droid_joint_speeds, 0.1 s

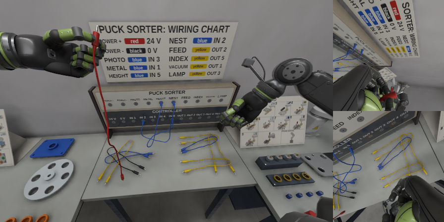R joints 121 89 -95 116 119 -90 106, 351 -298 329, -4 87 -49, 37 -44 -82, 14, tips 17 27 106, 17 67 108, 7 43 74, -10 40 66, -21 40 59. L joints 98 49 -62 102 136 -45 99, 421 23 577, -35 -91 24, -72 42 55, 0, tips 18 -35 106, 19 -56 108, 6 -45 63, -10 -42 56, -22 -42 51. Torso joints 469. Base. Head -17 36. Camera 106 -27 604, 77 -24 -59, -29 -96 0

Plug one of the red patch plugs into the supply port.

[0.00, 0.00, 0.00, 0.00, 0.00, 0.00, 0.00, 0.86, 0.000, 0.000, 0.000, 0.000, 0.000, 0.000, 0.000, 0.000, 0.000, 0.000, 0.000, 0.000, 0.000, 0.000, 0.000, -0.02, -0.01, 0.05, -0.03, 0.05, -0.02, -0.01, 1.00, 0.000, 0.000, 0.000, 0.000, 0.000, 0.000, 0.000, 0.000, 0.000, 0.000, 0.000, 0.000, 0.000, 0.000, 0.000, 0.000, 0.000, 0.000, 0.00, 0.00, 0.00]
